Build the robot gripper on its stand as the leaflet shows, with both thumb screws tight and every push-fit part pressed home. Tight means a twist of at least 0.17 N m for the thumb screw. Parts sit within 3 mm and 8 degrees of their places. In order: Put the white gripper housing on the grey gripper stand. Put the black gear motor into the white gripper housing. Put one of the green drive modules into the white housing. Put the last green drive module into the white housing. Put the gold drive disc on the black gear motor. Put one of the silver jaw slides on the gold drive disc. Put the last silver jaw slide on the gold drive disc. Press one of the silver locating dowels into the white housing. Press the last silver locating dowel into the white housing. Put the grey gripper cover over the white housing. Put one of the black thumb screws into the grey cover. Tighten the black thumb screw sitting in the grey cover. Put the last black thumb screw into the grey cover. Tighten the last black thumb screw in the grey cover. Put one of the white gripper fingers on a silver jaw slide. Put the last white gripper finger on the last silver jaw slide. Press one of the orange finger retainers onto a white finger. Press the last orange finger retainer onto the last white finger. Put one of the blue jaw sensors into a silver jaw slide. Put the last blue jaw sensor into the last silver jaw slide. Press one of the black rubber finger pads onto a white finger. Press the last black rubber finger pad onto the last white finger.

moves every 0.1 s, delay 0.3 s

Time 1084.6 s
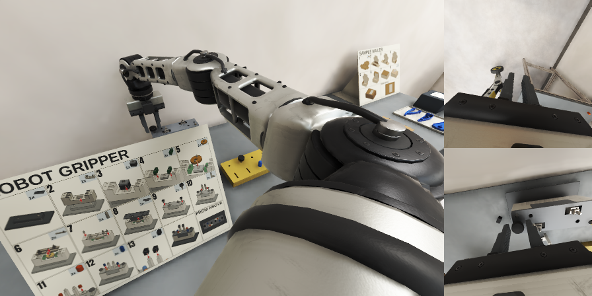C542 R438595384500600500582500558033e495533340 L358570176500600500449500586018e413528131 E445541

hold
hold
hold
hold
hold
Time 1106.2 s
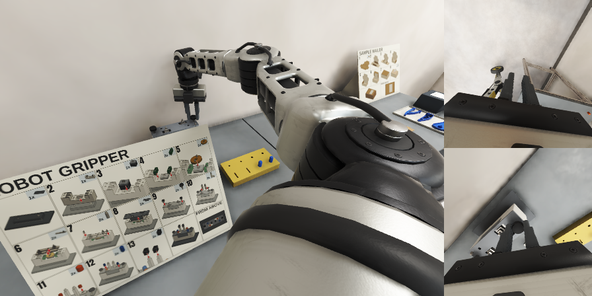C542 R473595401500600500600500494023e521531348 L358570176500600500449500586018e412529131 E445541

R500502501500539500500
R500502501500546500500
R500501501500547500500
R500501501500547500500
R500501501500547500500
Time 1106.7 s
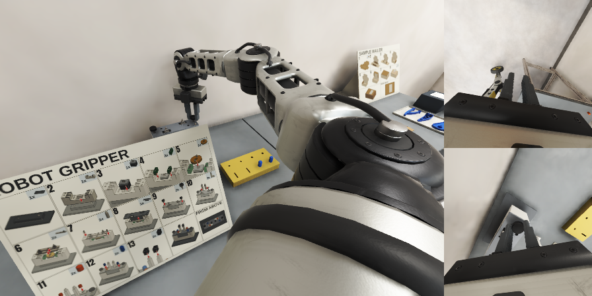C542 R473595401500600500591500459023e521532348 L358570176500600500449500586018e412529132 E445541

R500501501500547500500
R501501501500544500500
R501501501500528500500
hold
hold
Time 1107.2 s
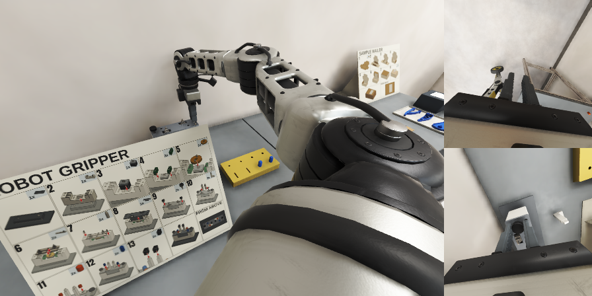C542 R473595401500600500528500404023e521532348 L358570176500600500449500586018e412529131 E445541

hold
R500501501500500500510
hold
R500501500
hold
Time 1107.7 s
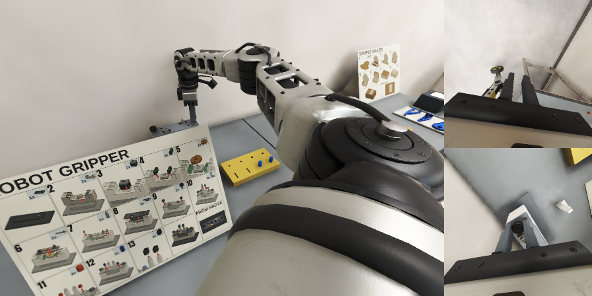C542 R473595401500600500512500401024e521532348 L358570176500600500449500586018e413529131 E445541

R500500500500488500500
R500500500500467500500
R500500500500453500500
R500499500500448500500
R500499500500447500500
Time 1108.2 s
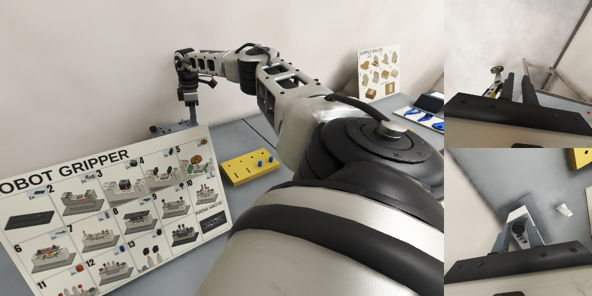C542 R473595401500600500525500403033e521532348 L358570176500600500449500586018e412529131 E445541

R500500500500447500500e500497500 Le501500500
R501500500500447500500
R500500500499447500500
R500500500499448500500
R499500500500447500500
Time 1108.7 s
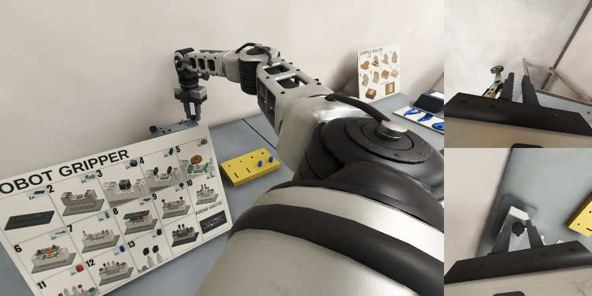C542 R473595401500600500594500467033e521532348 L358570176500600500449500586018e412529131 E445541

R500500500500459500500
R500500499500480500500
R500500500
hold
R500500500500501500467
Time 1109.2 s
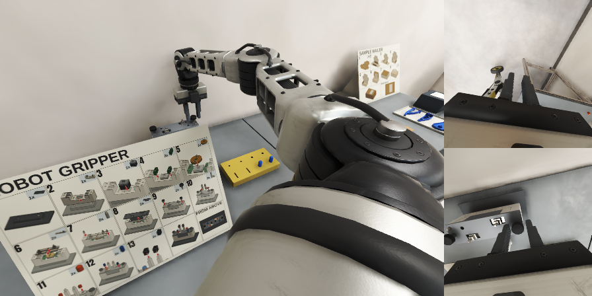C542 R473595401500600500587500549033e521532348 L358570176500600500449500586018e412529131 E445541

hold
hold
hold
hold
hold
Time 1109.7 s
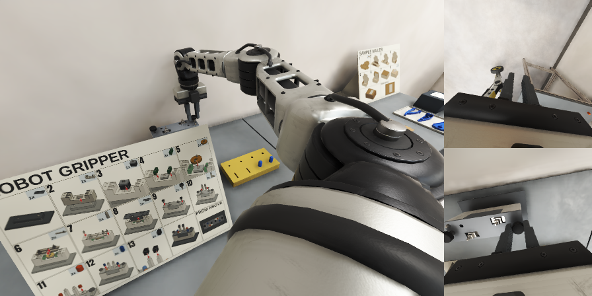C542 R473595401500600500586500550023e521532348 L358570176500600500449500586018e412529131 E445541

R501500500500522500500
R501500500500544500500
R501500500500552500500
R500500500500553500500
R500500500500553500500
R500500500500553500500
R500500500500553500500e500496500 Le501500500
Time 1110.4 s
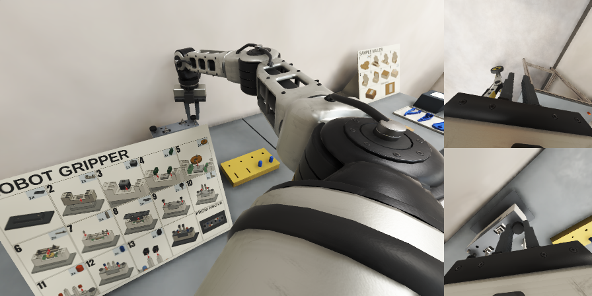C542 R473595401500600500598500481023e521532348 L358570176500600500449500586018e413529131 E445541

R500500500500554499500
R500500500500553499500
R500500500500549500500
R500500500500531500500
R500500500500512500500
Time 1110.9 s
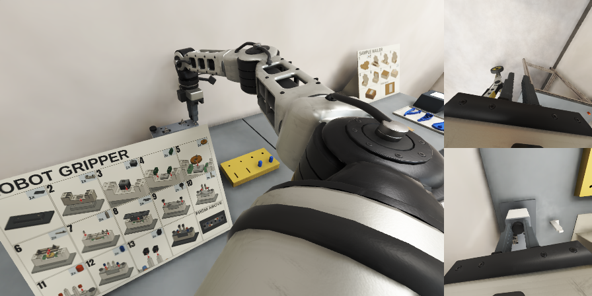C542 R473595401500600500546499411023e521531348 L358570176500600500449500586018e412529131 E445541

hold
hold
R500500500500499500510
hold
hold
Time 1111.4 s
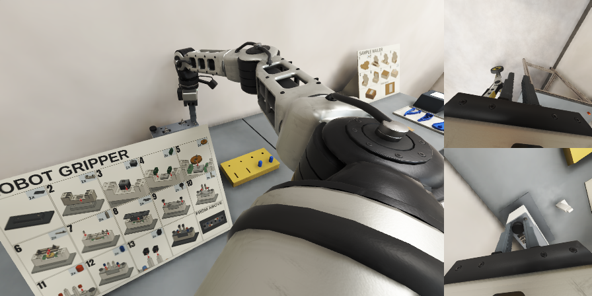C542 R473595401500600500510500400023e521531348 L358570176500600500449500586018e412529131 E445541

hold
R500500500500497500500
R500500500500478500500
R500500500500458500500
R500500500500449500500
R500500500500447500500
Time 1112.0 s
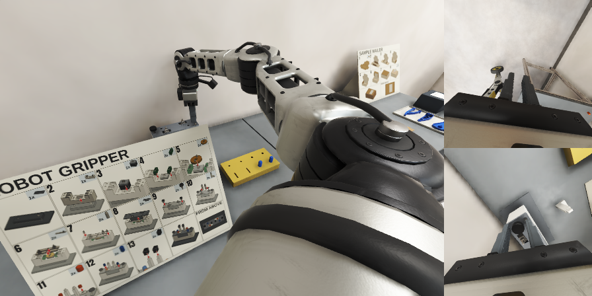C542 R473595401500600500512500401033e521531348 L358570176500600500449500586018e412529131 E445541

R500500500500446500500
R500500500500446500500
R500500500500447500500
R500500500500447500500
R500500500499447500500
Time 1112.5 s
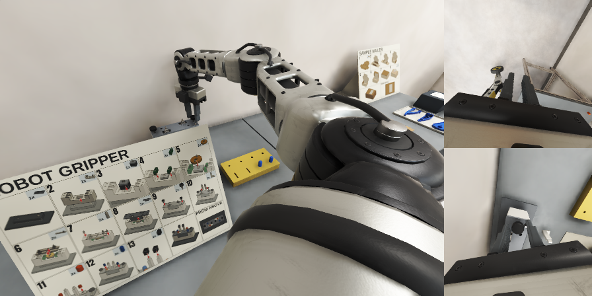C542 R473595401500600500586500448033e522532348 L358570176500600500449500586018e412529131 E445541

R500500500499450500500
R500500500500469500500
hold
R500500500500498500500
R500500500500500500467
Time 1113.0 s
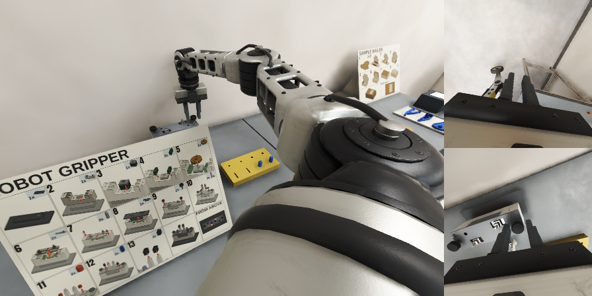C542 R473595401500600499590500543033e521533348 L358570176500600500449500586018e412529131 E445541

hold
hold
hold
hold
hold
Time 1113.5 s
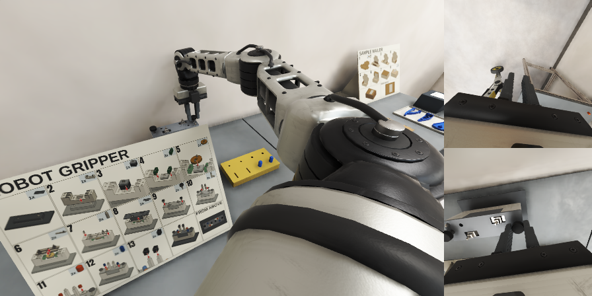C542 R473595401500600500586500551024e522533348 L358570176500600500449500586018e413529131 E445541

R500500500500522500500e499496500 Le501500500
R500500500500544500500
R500500500500553499500
R501500500500553499500
R501500500501553500500
R501500500501553500500
R501500500500553500500
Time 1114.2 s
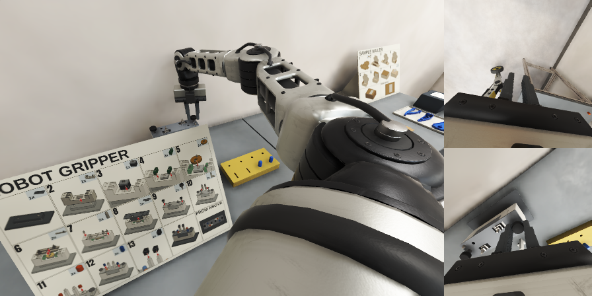C542 R473595401500600500600500501023e521532348 L358570176500600500449500586018e412529131 E445541

R500500501500553500500
R500500500500554500500
R501500500500550500500
R501500500500531500500
hold
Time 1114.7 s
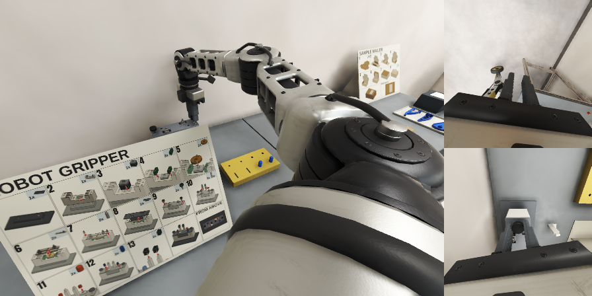C542 R473595401500600500556500417023e522532348 L358570176500600500449500586018e413529131 E445541

hold
hold
R501500500500500500510
hold
hold
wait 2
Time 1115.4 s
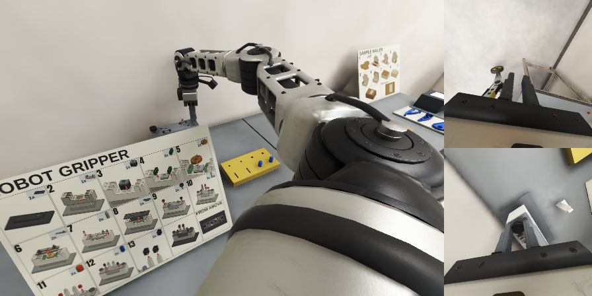C542 R473595401500600500510500401023e522532348 L358570176500600500449500586018e413529131 E445541

hold
R499500500
hold
R499500500500488500500
R500500500500467500500
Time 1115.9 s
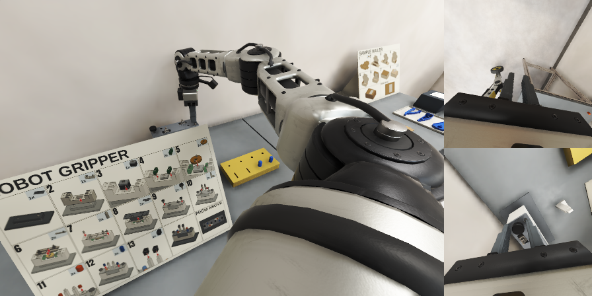C542 R473595401500600500510500401033e522532348 L358570176500600500449500586018e412529131 E445541

R500500500500452500500
R500500500500447500500e500498500
R500500500500447500500
R500500500500447500500
R500500500500447500500
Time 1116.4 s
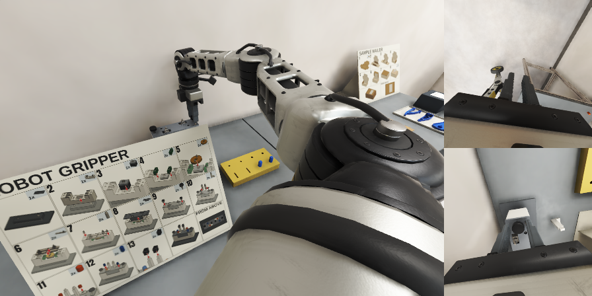C542 R473595401500600500559500419033e522532348 L358570176500600500449500586018e412529131 E445541

R500500500500447500500
R500500500500447500500
R500500500500447500500
R500499500500458500500
R500500500500480499500
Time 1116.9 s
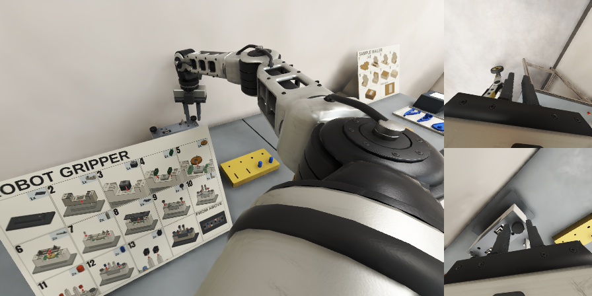C542 R473596401500600500600500506033e522533348 L358571176500600500449500586018e413529131 E445541

R500500500500495499500
hold
R500500500500500500467
hold
R500500500
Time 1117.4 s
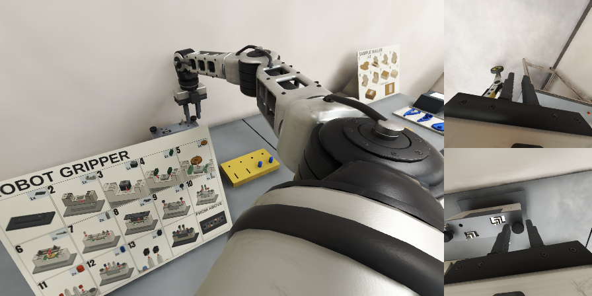C542 R473595401501600500586499552033e521533348 L358571176500600500449500586018e413529131 E445541

hold
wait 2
R501500500500523500500
R501500500500545500500
R500500500500552500500
R500500500500553500500e500497501
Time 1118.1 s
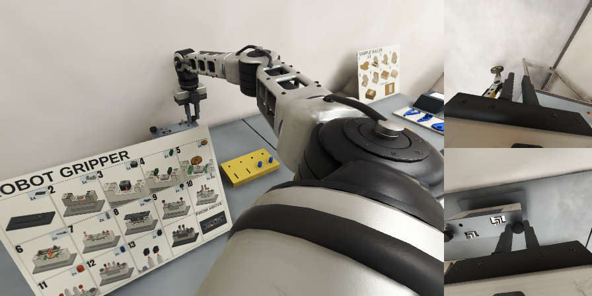C542 R473595401501600500588500548024e521533348 L358571176500600500449500586018e413529131 E445541

R500500500500553500500
R500500500500553500500
R500500500501553500500
R500500500501553500500
R500500500500553500500
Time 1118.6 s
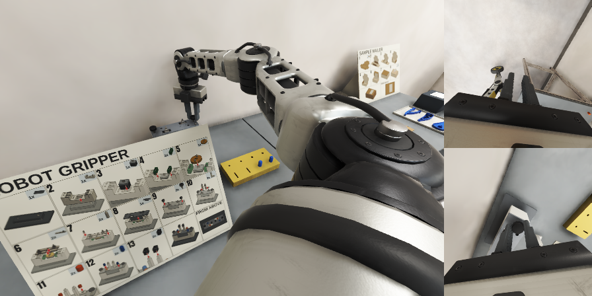C542 R473595401500600499589499454024e521532348 L358570176500600500449500586018e413529131 E445541

R500500500500550500500
R500500500500531500500
R500500500500511500500
hold
hold
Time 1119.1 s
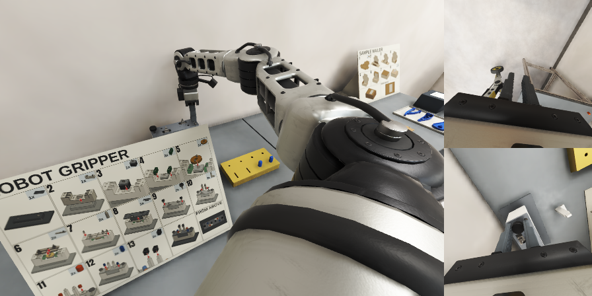C542 R473595401500600500515500401024e521532348 L358570176500600500449500586018e412529131 E445541

R500500500500500500510
hold
hold
hold
R500500500500496500500
